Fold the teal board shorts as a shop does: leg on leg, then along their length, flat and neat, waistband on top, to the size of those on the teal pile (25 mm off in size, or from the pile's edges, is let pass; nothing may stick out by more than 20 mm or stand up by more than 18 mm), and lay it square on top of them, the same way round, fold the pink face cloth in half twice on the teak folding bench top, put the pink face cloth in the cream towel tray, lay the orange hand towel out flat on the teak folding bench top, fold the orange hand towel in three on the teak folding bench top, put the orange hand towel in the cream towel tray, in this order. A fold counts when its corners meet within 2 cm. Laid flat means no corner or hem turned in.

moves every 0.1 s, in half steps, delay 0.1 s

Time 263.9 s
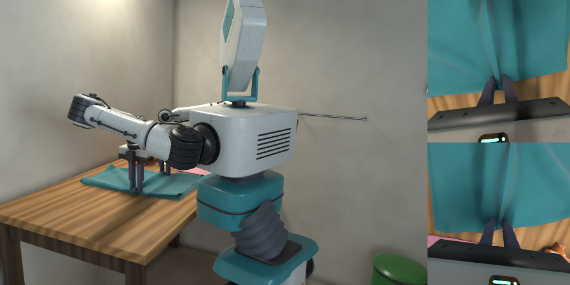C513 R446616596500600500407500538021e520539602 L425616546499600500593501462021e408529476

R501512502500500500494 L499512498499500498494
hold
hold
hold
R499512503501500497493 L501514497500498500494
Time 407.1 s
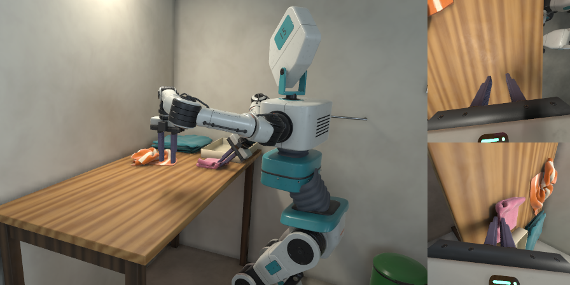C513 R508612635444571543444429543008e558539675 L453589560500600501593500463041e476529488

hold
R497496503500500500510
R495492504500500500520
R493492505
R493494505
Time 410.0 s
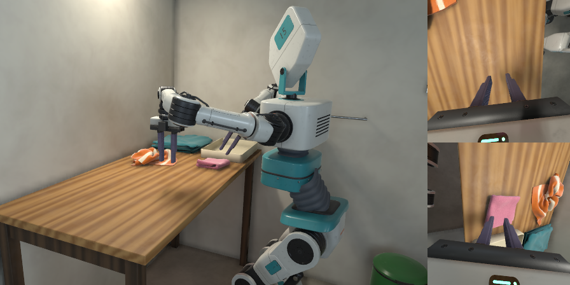C513 R512597637455587521422450538028e579526687 L453590562501600501595499468041e475528490

L503504538503474492500
L505504541503470492500
L504504540503470492497
L503506542503470492500
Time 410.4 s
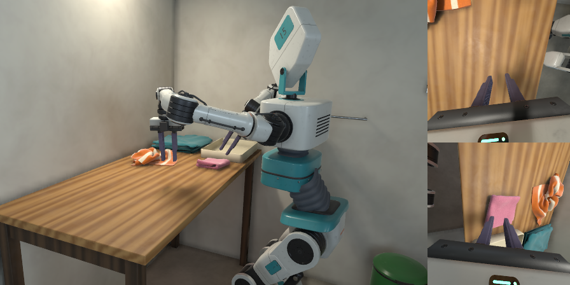C513 R512597637455587521422450538028e579526687 L454590570507600503599494487038e473527496

L504506544503470492500
L504506544504470494500
L504506544506470493496
L502508545505470491500
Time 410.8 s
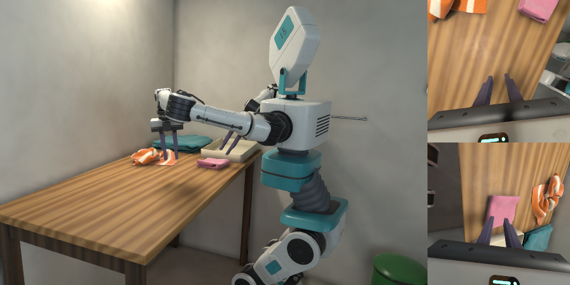C513 R512597637455587521422450538028e579526687 L455592579511599507599488510035e471527503

L502508545502470490500
L503508547500470489500e496496537
L505508546499472487500
L504508549499474487500
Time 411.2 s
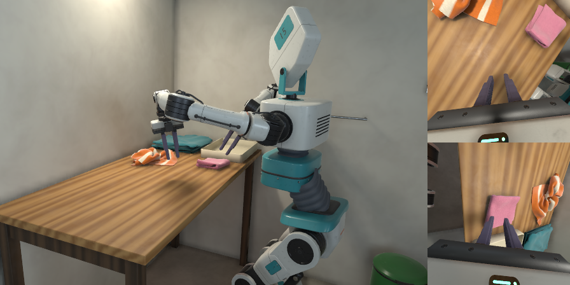C513 R512597637455587521422450538028e579526687 L455593588516598512594481530031e470527511

L504510549500472485500
L504512549500472485500
L505512550498472486500
L505512552498472486500
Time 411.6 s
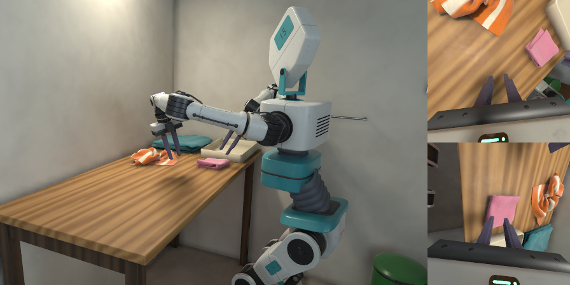C513 R512597637455587521422450538028e579526687 L456596600525596515580471552031e469529521

L503514553499474487500
L503514551499474487500
L502514549498474486500
L501512543499478487500
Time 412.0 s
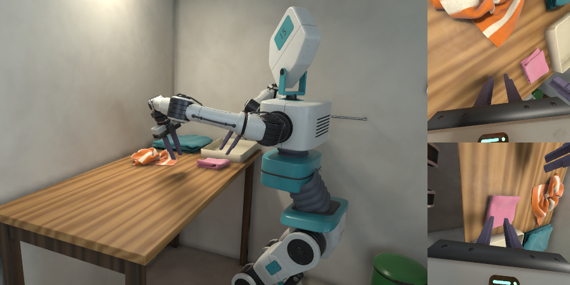C513 R512597637455587521422450538028e579526687 L457599612532593519564464568031e469532531

L503510536500482491500
L502506525500486496500
L502504514501492497500
L499502507
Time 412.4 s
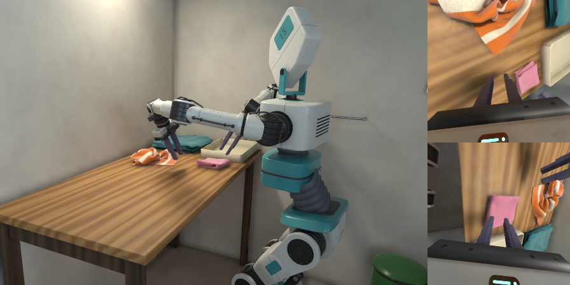C513 R512597637455587521422450538028e579526687 L458601619536590523552460576031e470535538

hold
L500500500500500500500
hold
hold
R498500501499502498500
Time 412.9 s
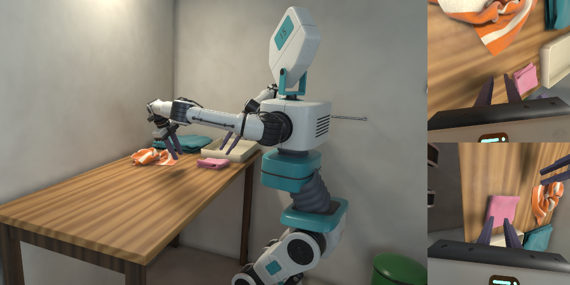C513 R512597637455587521422450538028e579526687 L458601621536590524549459577031e470536539

R499500503497506499497
R498500505496512500500
R499498507491518500500
R497498508488522498500
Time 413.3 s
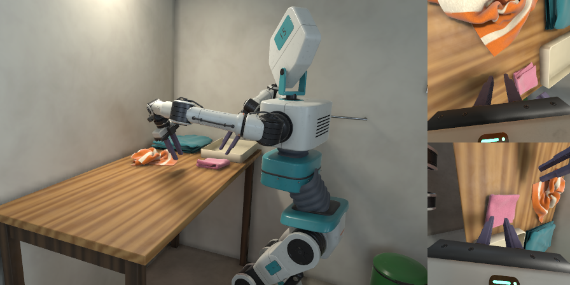C513 R512597638457588522425452545025e578526687 L458601621536590524549459577031e470536538

R496500511488526497496
R496500511486528497500
R496498511486528497500
R496498511486528497500
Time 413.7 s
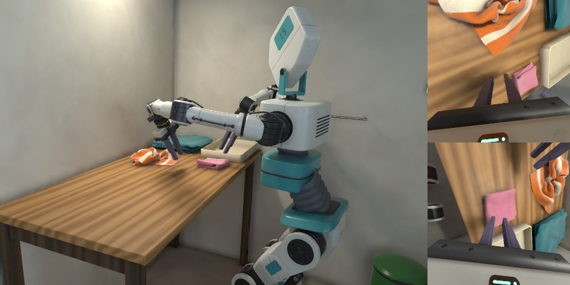C513 R511597640463591521435459564021e578528687 L458601621536590524549459577031e470536538

R493498509486528497496
R495500509486530497500e501498502
R495500509486530497500
R495500509487528499500
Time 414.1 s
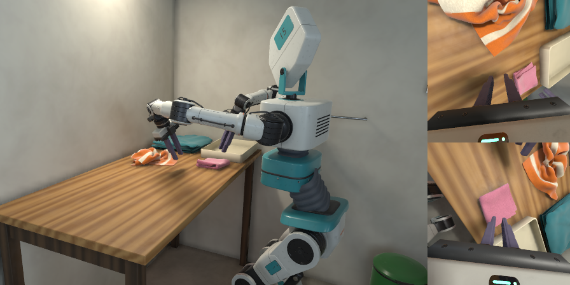C513 R510597642469593518449467579017e579528688 L458601621536590525549459577031e470536538

R496500511486528497495
R496500511486530497500
R495500509486530497500
R495500509486528497500
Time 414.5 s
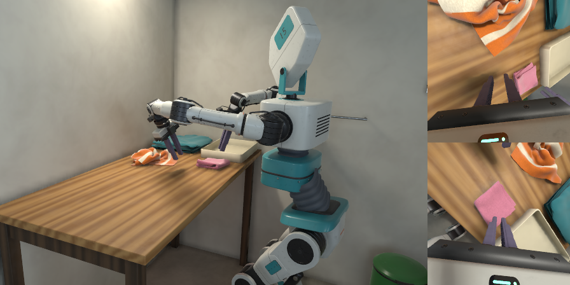C513 R509597644475596514471479593012e579529688 L458601621536590524549459577031e470536539

R495500509487528499497
R495500509488530498500
R496500511490530498500
R496500511493532499500
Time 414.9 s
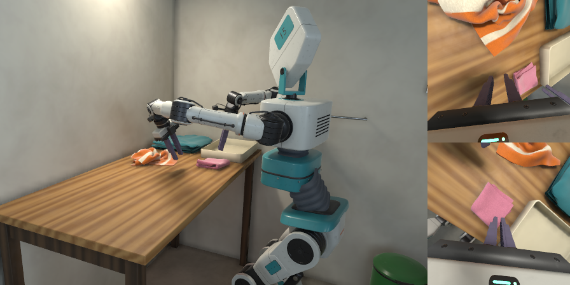C513 R508597646479597509492489599009e579531689 L458601621536590524549459577031e470536539

R494500511495532498500
R494500511495532498500
R493502509495532498503
R496502511495530498503
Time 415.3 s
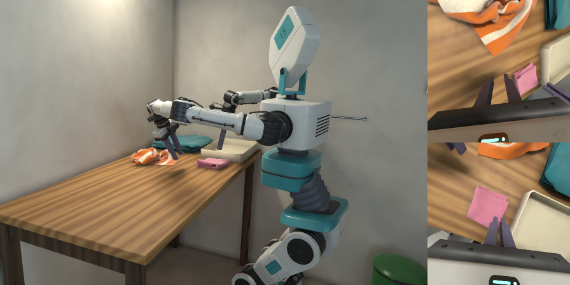C513 R507597649483598509517494598009e578531688 L458601621536590524549459577031e470536539

R496502511495532498503e497494497
R494500511493532499496
R494500511495532498500
R496502511494532496500
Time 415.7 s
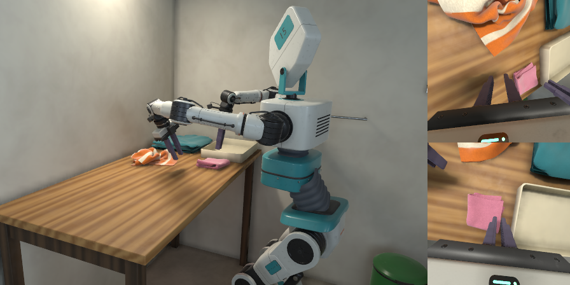C513 R506597651486599508538497593012e577531688 L458601621536590524549459577031e470536539

R495502509495530498500
R495502509495530498500
R495502509495532498495
R495502509493532499500
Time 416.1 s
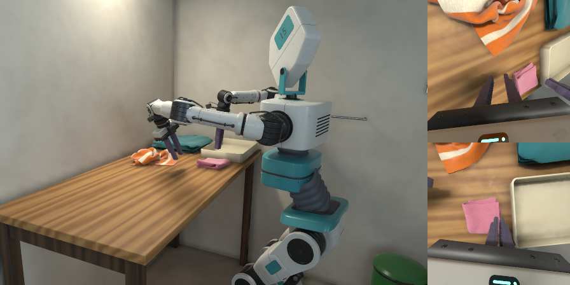C513 R504597653491599507562501579000e576531687 L458601621536590524549459577031e470536539

R497502508493532499500
R497502508495532498500
R496502506495532498500
R496502506495532498500
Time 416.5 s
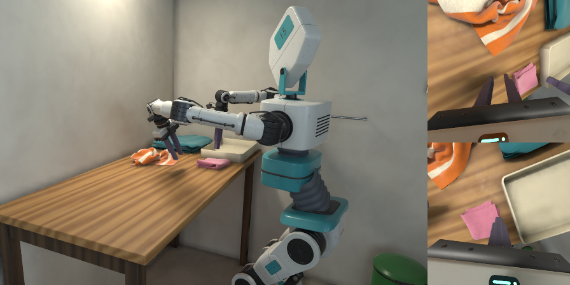C513 R504598655493600504577503563000e575532687 L458601621536590524549459577031e470536539

R496502506495532498500
R498502505497532497500
R498502505497532499500
R496504506497532499500
